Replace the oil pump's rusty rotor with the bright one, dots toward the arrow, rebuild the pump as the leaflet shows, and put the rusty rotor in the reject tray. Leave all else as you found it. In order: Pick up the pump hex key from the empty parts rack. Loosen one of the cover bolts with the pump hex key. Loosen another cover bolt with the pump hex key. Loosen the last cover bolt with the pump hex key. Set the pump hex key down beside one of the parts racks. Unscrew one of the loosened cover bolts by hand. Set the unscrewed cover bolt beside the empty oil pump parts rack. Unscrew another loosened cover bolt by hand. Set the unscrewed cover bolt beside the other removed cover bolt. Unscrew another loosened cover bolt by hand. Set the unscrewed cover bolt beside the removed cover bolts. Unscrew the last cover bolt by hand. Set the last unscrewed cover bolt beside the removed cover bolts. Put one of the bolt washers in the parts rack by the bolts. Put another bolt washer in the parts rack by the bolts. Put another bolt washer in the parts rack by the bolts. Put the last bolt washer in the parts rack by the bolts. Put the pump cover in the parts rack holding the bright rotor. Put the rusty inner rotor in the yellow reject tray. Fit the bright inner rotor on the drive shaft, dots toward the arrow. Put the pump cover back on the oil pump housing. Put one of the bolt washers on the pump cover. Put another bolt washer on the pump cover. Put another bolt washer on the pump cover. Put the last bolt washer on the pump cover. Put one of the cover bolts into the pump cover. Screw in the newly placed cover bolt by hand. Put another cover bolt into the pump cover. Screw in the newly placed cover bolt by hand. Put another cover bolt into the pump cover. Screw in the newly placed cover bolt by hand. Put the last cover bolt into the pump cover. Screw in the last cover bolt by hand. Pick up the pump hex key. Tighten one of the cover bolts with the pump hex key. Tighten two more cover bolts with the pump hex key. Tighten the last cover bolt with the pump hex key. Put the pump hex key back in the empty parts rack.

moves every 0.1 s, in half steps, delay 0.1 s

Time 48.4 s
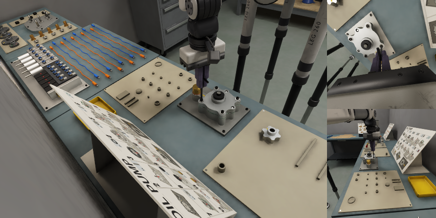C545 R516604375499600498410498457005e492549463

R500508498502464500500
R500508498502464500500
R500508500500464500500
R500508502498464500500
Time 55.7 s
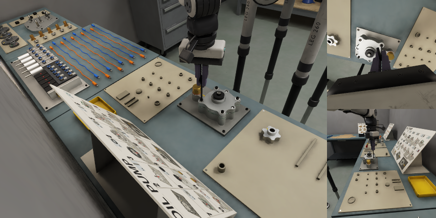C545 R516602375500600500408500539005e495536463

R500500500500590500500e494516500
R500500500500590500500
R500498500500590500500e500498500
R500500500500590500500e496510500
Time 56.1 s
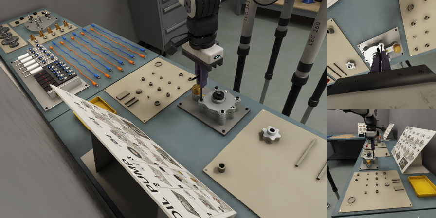C545 R516602375500600500453500589005e496535463

R498502500500592498500
R500500498500592500500e500496500
R500498500500570500500e494516500
R500500500500532500500
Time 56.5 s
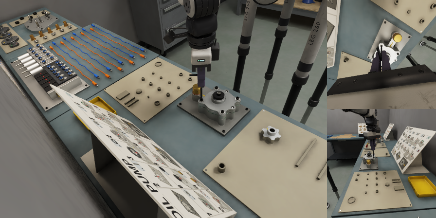C545 R516602375500600500521500598005e495535463

R498502500500508500500
R500500500
hold
hold
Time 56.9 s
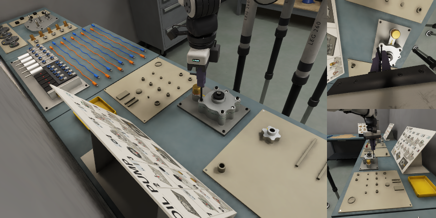C545 R516602375500600500534500594005e495537463

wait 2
R500502500
R500504500
R500506500
R502506500
R502504500
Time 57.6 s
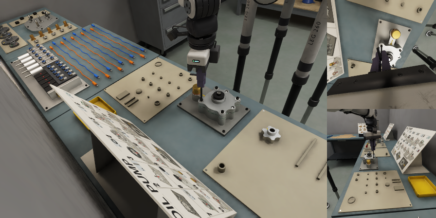C545 R516603375500600500534500594005e495537463

R500504500
R500506500
hold
hold
R500504500
hold
R500500500
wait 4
R500502500
hold
R500504500
hold
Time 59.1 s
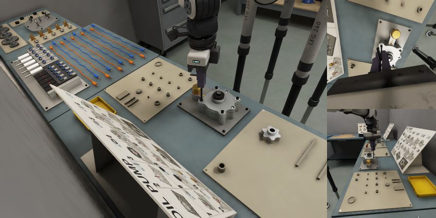C545 R516603375500600500534501594005e495537463

R500504500500496500500
R500504500500490500500
R500504500500486500500
R500504500500484500500
R500504500500482500500
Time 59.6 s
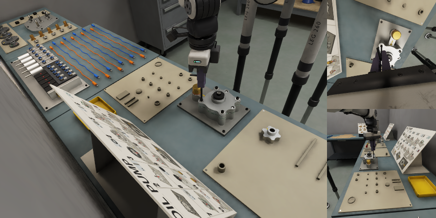C545 R516603375500600499529501596005e495538463

R500504500500482500500
R500504500500484500500
R500504500500484500500
R500504500500484500500
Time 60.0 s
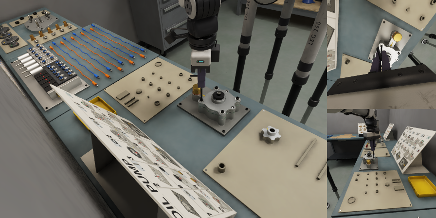C545 R516603375500600499516501599005e494538463

R500504500500484500500
R500504500500482500500
R500504500500482500500
R500504500500484500500
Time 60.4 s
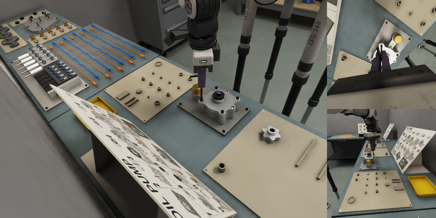C545 R516603375500600499504501600005e494539463

R500504500500484500500
R500502500500484500500
R500504498502484500500
R500504498502484500500
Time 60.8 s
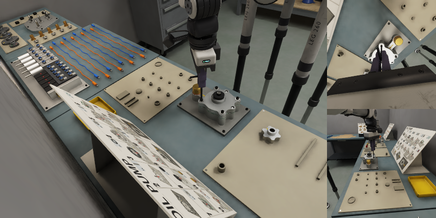C545 R516603375499600499492501600005e494540463

R500504500500484500500
R500504500498482500500
R500504500500482500500
R500504500500484500500
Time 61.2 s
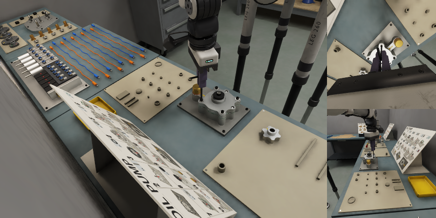C545 R516603375499600500480500598005e494541463

R500504500500484500500
R498504500500484498500
R498504500500484498500
R500504500500484500500
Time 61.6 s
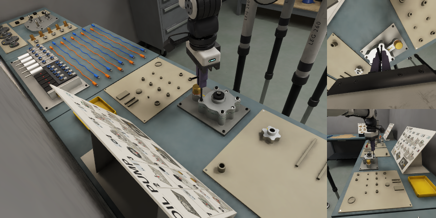C545 R516603375500600500468500595005e493542463

R500504500500484502500
R500504500500482500500
R500504500500482500500
R500504500500484500500
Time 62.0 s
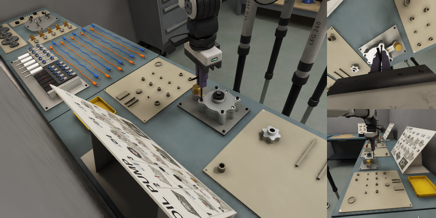C545 R516603375500600500457500590005e493543463

R500504500500484500500
R500502500500484500500
R500504500500484500500
R500504500500484500500
